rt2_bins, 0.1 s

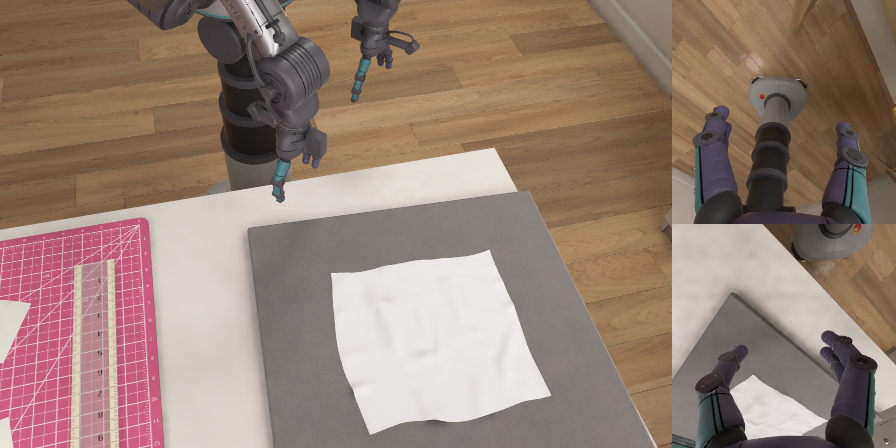R 304 -283 935, 0 0 -100, 0 100 0, 61, tips 0 -36 96, 8 36 97, -8 36 97. L 275 -24 903, 0 0 -100, 0 -100 0, 83, tips 0 50 96, 8 -49 97, -8 -49 97. Camera 583 -679 1510, -28 51 -82, 85 52 3

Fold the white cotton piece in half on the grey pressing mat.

0 140 121 126 128 128 128 101 128 129 128 128 131 128 128 131 128 128 128 128 128 128 128 0 128 128 128 128 128 128 128 128 128
